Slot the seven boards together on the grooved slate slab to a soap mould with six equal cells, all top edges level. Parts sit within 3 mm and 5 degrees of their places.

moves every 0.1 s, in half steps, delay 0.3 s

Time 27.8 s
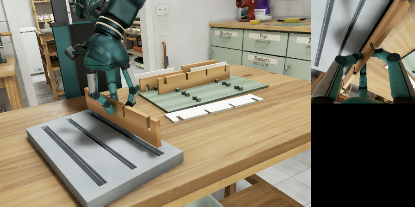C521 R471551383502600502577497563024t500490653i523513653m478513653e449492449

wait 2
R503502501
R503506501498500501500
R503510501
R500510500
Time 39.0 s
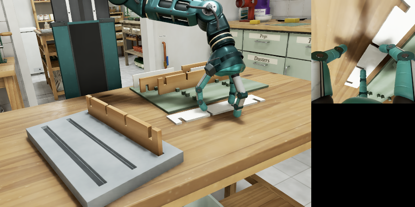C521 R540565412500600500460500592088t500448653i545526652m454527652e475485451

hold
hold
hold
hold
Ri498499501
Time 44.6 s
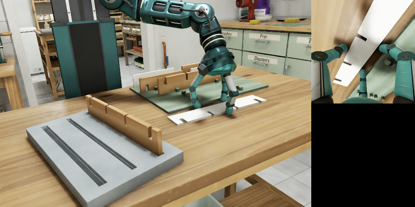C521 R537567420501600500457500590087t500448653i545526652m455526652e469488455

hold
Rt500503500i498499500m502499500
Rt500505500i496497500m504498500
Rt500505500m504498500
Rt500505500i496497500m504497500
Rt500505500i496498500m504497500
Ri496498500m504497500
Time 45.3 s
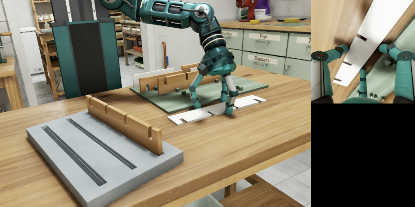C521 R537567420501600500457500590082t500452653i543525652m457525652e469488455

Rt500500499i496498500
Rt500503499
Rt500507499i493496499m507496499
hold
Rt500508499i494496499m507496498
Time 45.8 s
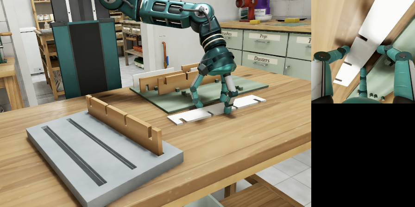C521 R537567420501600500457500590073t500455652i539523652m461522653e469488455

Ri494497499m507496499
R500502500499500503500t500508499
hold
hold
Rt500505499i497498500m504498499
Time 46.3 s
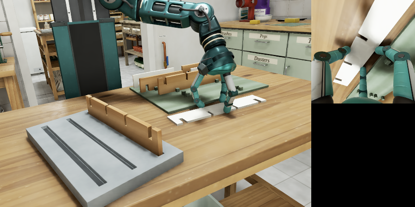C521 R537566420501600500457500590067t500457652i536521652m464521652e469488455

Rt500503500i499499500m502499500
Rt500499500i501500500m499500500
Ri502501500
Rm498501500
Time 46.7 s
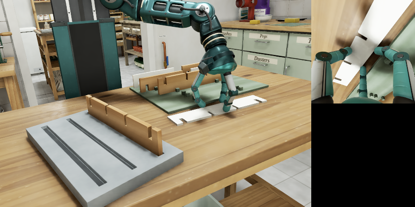C521 R537566420500600499457501590061t500461652i534520652m467519652e470488455

Rt500498501i500500501m499500500
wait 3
Rm499500500
hold
hold
Ri500500499
hold
hold
Rt500496501i502501500m499501500
R500500500500500500500t500495501
hold
Rt500496501
Rt500497501
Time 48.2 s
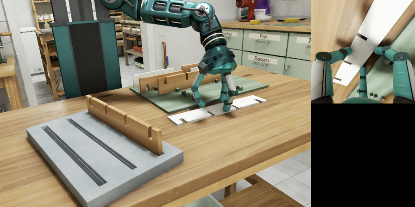C521 R537566420500600499457501590064t500461652i536521652m464521652e469488455

hold
Rt500504500
Rt500506500
Rt500506500
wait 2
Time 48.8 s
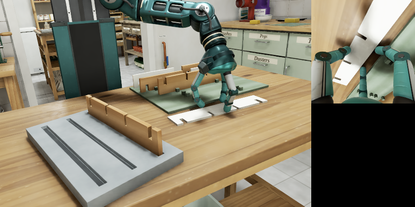C521 R537566420500600499457501590066t500460653i536521652m464521652e469488455

Rt500501500
Rt500501500
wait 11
Ri497498501m503498501
hold
Ri496498500m504498500
Ri495497500m505497500
Ri494497499m506497499
Ri494497499m506497499
Ri494497499m506497499
Ri494497499m506497499
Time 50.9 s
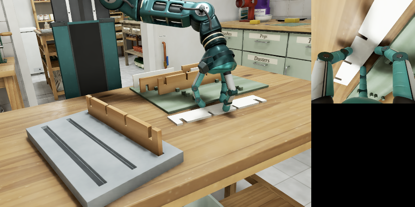C521 R537566420500600499457501590060t500462653i534520653m467519653e469488455

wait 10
Ri498499500m502499500
Ri497498499m503498499
Ri495497499m504498499
Rm505497499
Ri494497499
Ri495497498m505497498
hold
hold
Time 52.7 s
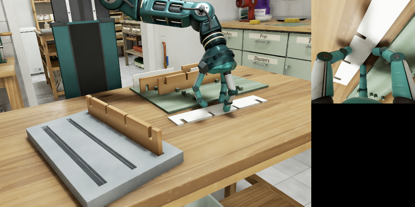C521 R537566420500600499457501590054t500459653i528516653m472516653e469489455

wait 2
R499500498
hold
R501500497
R501498497
hold
R502496499
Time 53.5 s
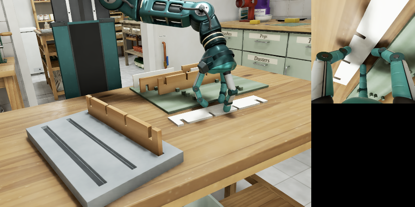C521 R537566420500600499457501590053t500458654i527516652m473516652e469489455

hold
R502494499
R502494499
R500494500
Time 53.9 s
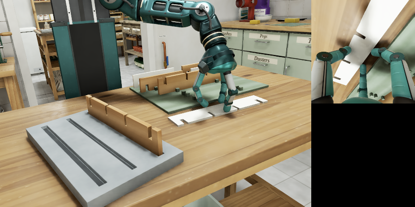C521 R537565419500600499457501590053t500458654i527516652m473516652e469489455

R500496500
hold
R500498500
hold
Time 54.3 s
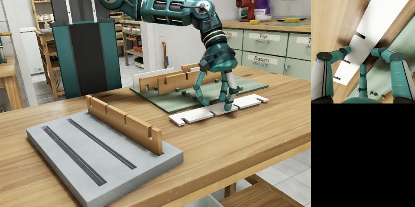C521 R537564419500600499457501590053t500458654i527516652m473516652e469489455

hold
Rt500507499i502501501m498501501
Rt500508499i503502501m497502501
hold
Ri501501501
Ri499500500m501500500
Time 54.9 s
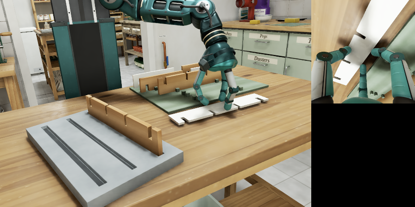C521 R537564419500600499457501590052t500463653i529516652m471517653e469489455

hold
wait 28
R501498497504500503500t500506500i495497500m504497500
R503498494508498502500t500504499i495497499m505497499
R505496488512496505500t500502500i498499500m502499500
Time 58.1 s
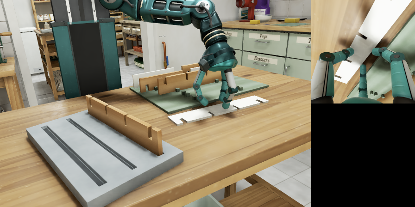C521 R537564419500600499457501590051t500466653i529517653m471517653e469489455

R506496486515496508500t500502499i498499499m502499499
R506494486515496508500t500505499i494497498m506497498
R502498487513498507500t500501500i499499500m501499500
R502498490509498504500t500503499i496498499m504497499
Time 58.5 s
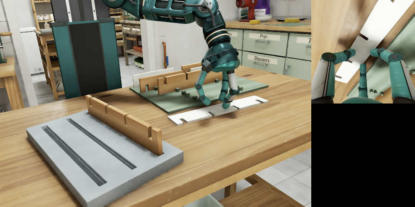C521 R538563418496600507456492589042t500470652i525514652m475515652e473486452

R502498495506498503500t500499501i503501501m498501501
Rt500499501
R499500498
R500500500502500499500
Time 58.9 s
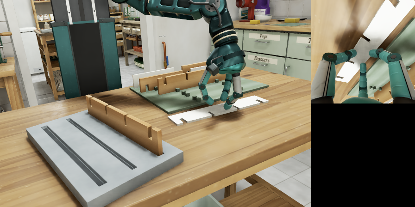C521 R539563416492599515455483588034t500473652i522513651m478513651e477484448

R500500500
R500500500500500500500
hold
R500502500
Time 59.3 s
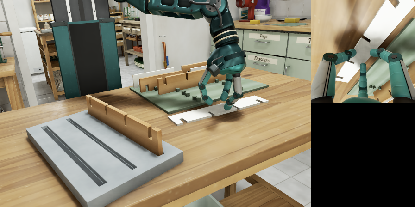C521 R539563416492598516454482587039t500472653i524514652m476514652e477484448

R501504497
R501504497
R499504498
R498504501
R498504501
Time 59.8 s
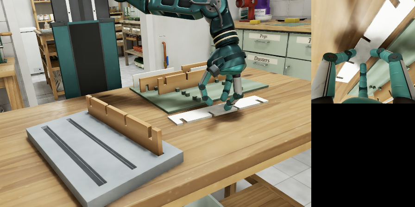C521 R539563415492598515454483587039t500472653i524514652m476514652e478483447

hold
R500502500
hold
R500502500
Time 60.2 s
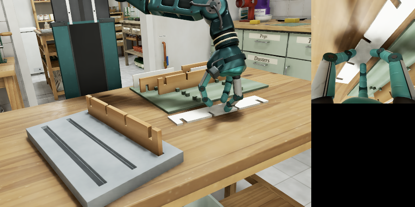C521 R538564415492598515455483587039t500472653i524514652m476514652e478483447

hold
R500502500
hold
R498502501t500499500
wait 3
R498502501
hold
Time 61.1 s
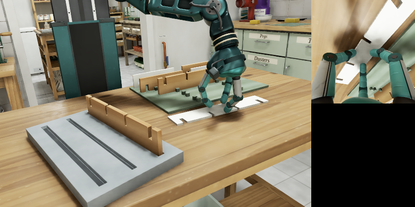C521 R538565415492599515454483587039t500472652i524514652m476514652e478483448

R497502504
R498504505
R497504506
R497504506
R496504509
R495504512
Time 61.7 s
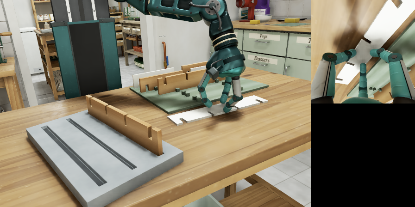C521 R538565416492599515454483587039t500472652i524514652m476514652e477484448

R492504511t500498501
R493504508
R493504508
R492504511
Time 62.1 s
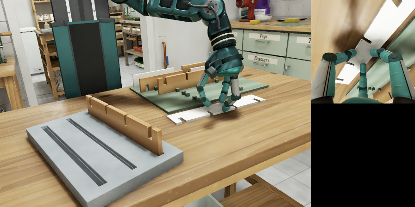C521 R537565418492599515454483587039t500472652i524514652m476514652e476485449

R501502497500500500500
hold
hold
R502500499t500501500
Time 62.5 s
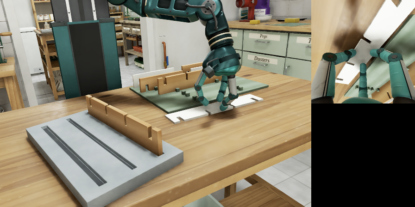C521 R537565419493599515454484587039t500472652i524514652m476514652e475485450

hold
hold
R500500500501500502500
R498500501
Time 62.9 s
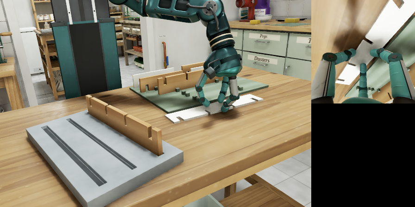C521 R537565418492599515454483587039t500471653i524514652m476514652e475485450

R498498501
R496500502
R497500504
R497500504
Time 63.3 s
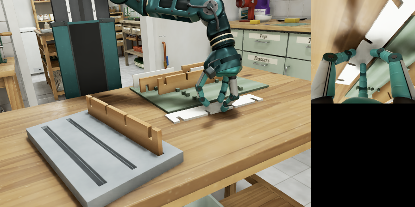C521 R537565418492598515454483587039t500472653i524514652m476514652e475485450

R498500505
R498500505
R498498505
hold
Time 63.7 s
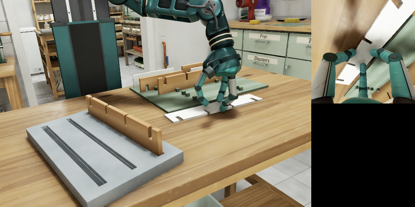C521 R536565419492599515454483587039t500472653i524514652m476514652e475485450

R500500504
R498500505
R496500505
R496500505
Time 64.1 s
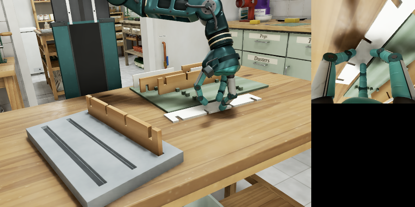C521 R536565420492599515454483587039t500472653i524514652m476514652e474486451

hold
R497500504
R496502502
Rt500500499
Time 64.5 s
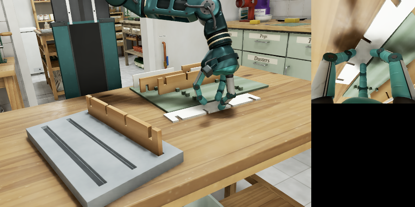C521 R536565421492599515454483587039t500472653i524514652m476514652e473486451

R499502503
R497500504
R497500504
hold
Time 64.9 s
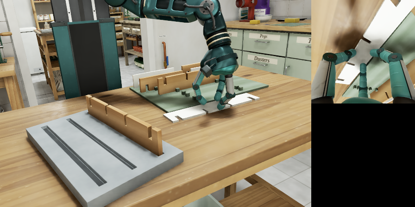C521 R535565421492599515454483587039t500472652i524514652m476514652e473486451

R498500501
R498500501t500500501
R499500503
hold
hold
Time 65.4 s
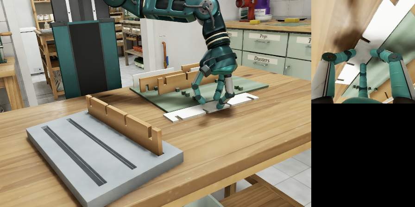C521 R535565422492599515454483587039t500472652i524514652m476514652e472487452

hold
R498500501
R499500503
R499502503
R499502503
R497502504
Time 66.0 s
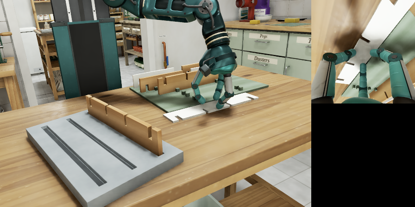C521 R535564422492599515454483587039t500472653i524514652m476514652e472487452

R497502504
R497502504
R496502505t500501500
R496504505
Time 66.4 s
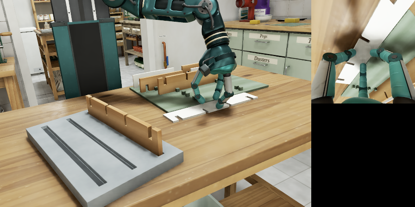C521 R535564423492599515454483587040t500471653i524514652m476514652e472487452

hold
R497504504t500503499
hold
hold
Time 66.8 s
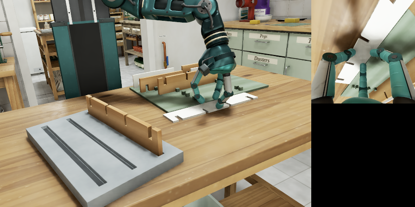C521 R534564423492599515454484587040t500470653i524514652m476514652e471487453

Rt500504499
hold
Rt500504499
hold
Rt500505499
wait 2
R497502506
R497500506t500506498
hold
R500498504
R499496503
R499494503502500499500
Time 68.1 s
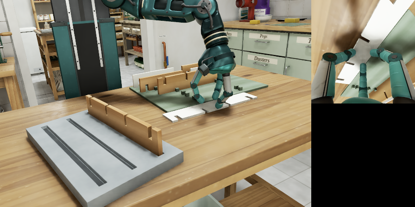C521 R534564423492599515455483587040t500471653i524514652m476514652e471488453

R499494503
R499494503
R499494503
R499494503
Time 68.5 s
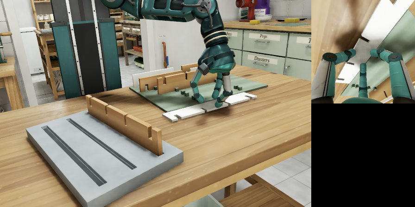C521 R534563423492599515455483587039t500471652i524514652m476514652e470488453

R499494503
R499494503
R499492503t500505499
R498492505
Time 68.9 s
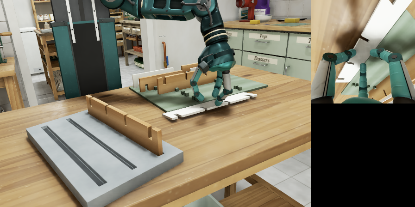C521 R534562423492599515455483587039t500472652i524514652m476514652e470488453

R498490505t500505499
R500492504
R499492503
R500494504
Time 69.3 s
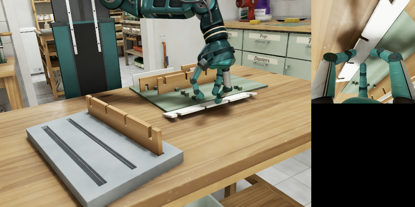C521 R534561424492599515455483587039t500472653i524514652m476514652e470488453

R500496504t500503499
Rt500502499
hold
Rt500502499
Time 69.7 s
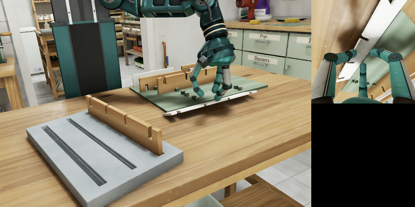C521 R534559424492599515455483587038t500474652i524514652m476514652e469488453

Rt500502499
R501498502t500501499
Rt500498500
Rt500497501
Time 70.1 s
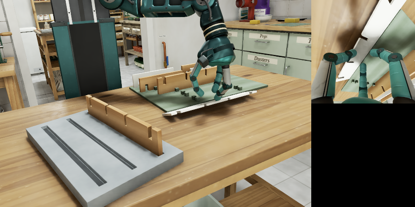C521 R534559424492598516455483587037t500475652i524514652m476514652e469488454

hold
hold
Rt500496501i503501501m497502501
Rt500487503i514508504m485508504
Rt500464504i529517504m468518504
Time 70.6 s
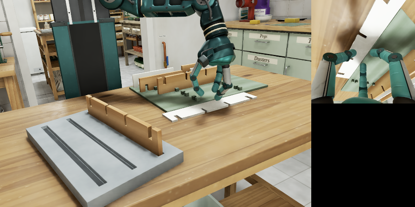C521 R534559424492598516455483587039t500472652i524514652m476514652e469488454

Rt500454501i538522501m464521501
Rt500463497i532518497m466519496
Rt500481496i521512495
Rt500491498i511506497m489506497
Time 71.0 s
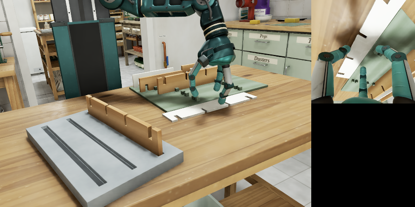C521 R534559424492598516455483587105t500437657i552530657m448530657e469488453

Rt500496499
Rt500497499
Rt500498499
Rt500510500i495497500m505497500
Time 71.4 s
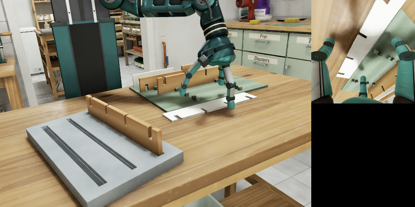C521 R534559424492598516455483587148t500416653i573542653m427542653e469488453

R499502498t500513500i490494500m510494500
R501502497t500511500m510494500
R503500494t500507499i491495499m509495499
R502498492t500505500i491495500m509495500
